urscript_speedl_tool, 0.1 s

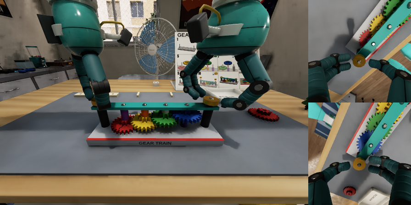R 113 90 188, 0 100 0, -57 0 82, 38, tips 0 -28 129, 12 27 131, -12 26 131. L -110 90 186, 0 100 0, 60 0 -80, 37, tips 0 28 129, 12 -26 131, -12 -26 131. Base. Head 0 26. Camera 170, 0 44 90, 100 0 0

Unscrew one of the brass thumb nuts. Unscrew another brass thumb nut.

speedl(in_tool([-0.009, -0.001, -0.002, 0.01, 0.01, 2.24]), a=5) # right
rq_move(177) # right
set_thumb([0.000, 0.000, 0.000]) # right
set_index([0.000, 0.000, 0.000]) # right
set_middle([0.000, 0.000, 0.000]) # right
speedl(in_tool([0.005, -0.002, 0.001, 0.00, 0.00, 2.25]), a=5) # left
rq_move(180) # left
set_thumb([0.000, 0.000, 0.000]) # left
set_index([0.000, 0.000, 0.000]) # left
set_middle([0.000, 0.000, 0.000]) # left
set_base([0.000, 0.000, 0.00])
set_head([0.00, 0.00])
